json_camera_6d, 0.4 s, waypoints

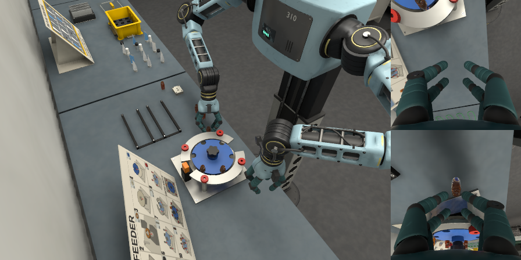R 55 -8 1120, 3 87 49, 100 -4 0, 22, tips 18 -21 130, 19 18 130, -19 18 130, -19 -18 130. L 202 160 809, 2 65 76, 98 -17 12, 28, tips 19 22 131, 19 -22 132, -19 -22 131, -19 22 131. Base. Camera 1753, -2 -65 -76
{"right": {"position": [0.055, -0.008, 1.120], "rotation": [-0.021, -0.486, 0.874, 0.999, -0.038, 0.003], "gripper": 0.022, "thumb": [0.018, -0.021, 0.130], "index": [0.019, 0.018, 0.130], "middle": [-0.019, 0.018, 0.130], "ring": [-0.019, -0.018, 0.130]}, "left": {"position": [0.202, 0.160, 0.809], "rotation": [-0.207, -0.740, 0.640, 0.978, -0.172, 0.118], "gripper": 0.028, "thumb": [0.019, 0.022, 0.131], "index": [0.019, -0.022, 0.132], "middle": [-0.019, -0.022, 0.131], "ring": [-0.019, 0.022, 0.131]}, "base": [0.000, 0.000, 0.000]}

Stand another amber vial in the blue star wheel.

{"right": {"position": [0.055, -0.005, 1.124], "rotation": [-0.021, -0.486, 0.874, 0.999, -0.037, 0.003], "gripper": 0.026, "thumb": [0.018, -0.022, 0.131], "index": [0.019, 0.021, 0.131], "middle": [-0.019, 0.021, 0.131], "ring": [-0.019, -0.021, 0.131]}, "left": {"position": [0.202, 0.160, 0.809], "rotation": [-0.207, -0.740, 0.640, 0.978, -0.172, 0.117], "gripper": 0.028, "thumb": [0.019, 0.022, 0.131], "index": [0.019, -0.023, 0.132], "middle": [-0.019, -0.021, 0.131], "ring": [-0.019, 0.021, 0.131]}, "base": [0.000, 0.000, 0.000]}
